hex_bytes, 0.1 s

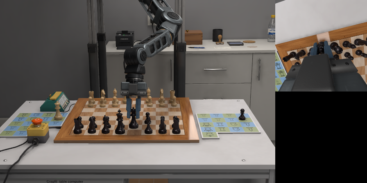R -27 532 1534, -5 93 -37, -99 -1 10, 22. Camera 625, -1 28 96, 100 2 0

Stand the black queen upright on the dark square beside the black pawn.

8028027F97FF8097FFFFF
